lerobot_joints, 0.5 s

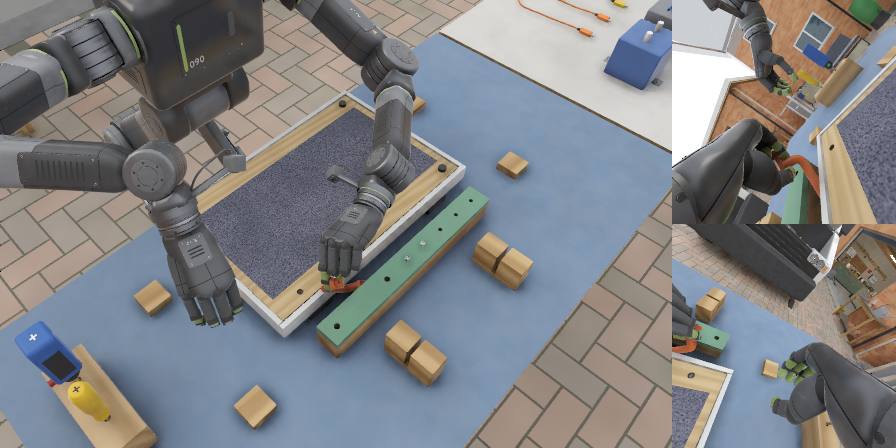R joints 127 64 -117 112 -111 68 -113, 522 -326 181, 0 1 -100, 97 -26 0, 30, tips 15 25 124, 21 69 125, 4 70 125, -13 70 121, -28 72 109. L joints 69 11 -68 70 106 -28 -65, 588 -159 103, 36 -55 -75, 0 81 -59, 4, tips 15 -33 124, 16 -59 125, 7 -44 63, -10 -43 56, -22 -42 51. Torso joints 224. Base. Camera 925 -498 904, -42 43 -80, 71 70 0
{"right_j1.pos": 127.1, "right_j2.pos": 63.8, "right_j3.pos": -117.4, "right_j4.pos": 111.6, "right_j5.pos": -111.4, "right_j6.pos": 68.3, "right_j7.pos": -113.0, "right_grip.pos": 31, "right_thumb_x.pos": 14.7, "right_thumb_y.pos": 24.6, "right_thumb_z.pos": 124.1, "right_index_x.pos": 20.8, "right_index_y.pos": 69.1, "right_index_z.pos": 125.4, "right_middle_x.pos": 3.9, "right_middle_y.pos": 69.5, "right_middle_z.pos": 125.5, "right_ring_x.pos": -12.7, "right_ring_y.pos": 69.6, "right_ring_z.pos": 121.5, "right_little_x.pos": -27.6, "right_little_y.pos": 71.6, "right_little_z.pos": 109.3, "left_j1.pos": 69.1, "left_j2.pos": 10.9, "left_j3.pos": -68.1, "left_j4.pos": 70.2, "left_j5.pos": 105.7, "left_j6.pos": -27.6, "left_j7.pos": -65.4, "left_grip.pos": 4, "left_thumb_x.pos": 14.9, "left_thumb_y.pos": -32.9, "left_thumb_z.pos": 124.0, "left_index_x.pos": 16.0, "left_index_y.pos": -58.5, "left_index_z.pos": 125.1, "left_middle_x.pos": 6.8, "left_middle_y.pos": -44.5, "left_middle_z.pos": 63.1, "left_ring_x.pos": -9.8, "left_ring_y.pos": -42.8, "left_ring_z.pos": 56.4, "left_little_x.pos": -22.0, "left_little_y.pos": -42.0, "left_little_z.pos": 51.1, "t1.pos": 223.8, "forward.pos": 0.0, "left.pos": 0.0, "turn_left.pos": 0.0}

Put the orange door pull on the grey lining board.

{"right_j1.pos": 126.3, "right_j2.pos": 64.6, "right_j3.pos": -115.0, "right_j4.pos": 116.3, "right_j5.pos": -114.4, "right_j6.pos": 66.7, "right_j7.pos": -100.0, "right_grip.pos": 43, "right_thumb_x.pos": 14.7, "right_thumb_y.pos": 18.6, "right_thumb_z.pos": 124.1, "right_index_x.pos": 20.8, "right_index_y.pos": 75.1, "right_index_z.pos": 125.4, "right_middle_x.pos": 3.8, "right_middle_y.pos": 75.5, "right_middle_z.pos": 125.5, "right_ring_x.pos": -12.7, "right_ring_y.pos": 75.6, "right_ring_z.pos": 121.5, "right_little_x.pos": -27.6, "right_little_y.pos": 77.6, "right_little_z.pos": 109.3, "left_j1.pos": 69.7, "left_j2.pos": 11.9, "left_j3.pos": -67.3, "left_j4.pos": 71.7, "left_j5.pos": 108.1, "left_j6.pos": -27.0, "left_j7.pos": -66.0, "left_grip.pos": 0, "left_thumb_x.pos": 15.5, "left_thumb_y.pos": -40.6, "left_thumb_z.pos": 122.0, "left_index_x.pos": 16.9, "left_index_y.pos": -51.9, "left_index_z.pos": 123.2, "left_middle_x.pos": 6.7, "left_middle_y.pos": -44.6, "left_middle_z.pos": 63.5, "left_ring_x.pos": -9.8, "left_ring_y.pos": -42.9, "left_ring_z.pos": 56.3, "left_little_x.pos": -21.5, "left_little_y.pos": -41.5, "left_little_z.pos": 51.6, "t1.pos": 224.6, "forward.pos": 0.0, "left.pos": 0.1, "turn_left.pos": 0.0}
